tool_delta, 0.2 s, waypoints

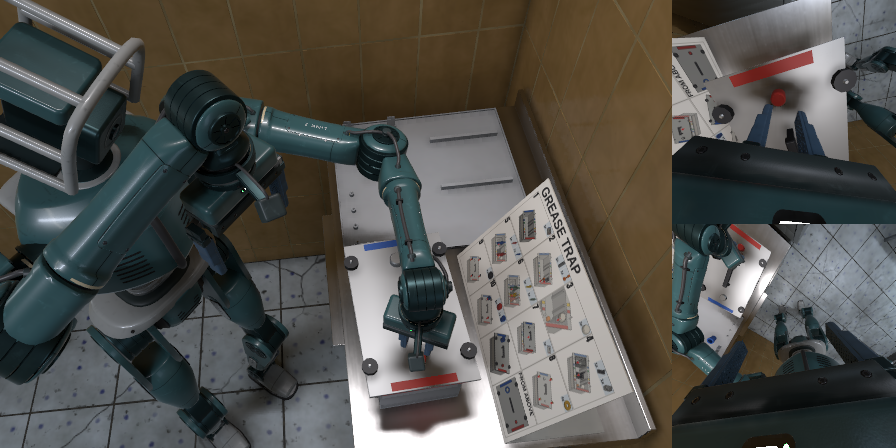R -152 582 391, 0 100 0, -59 0 -80, 110. L 75 956 384, 0 100 -1, -93 0 37, 33. Base. Camera 1144, -6 83 56, 100 7 0

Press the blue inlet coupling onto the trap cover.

R500499500500500500500 L463528482500500498500 B500500500
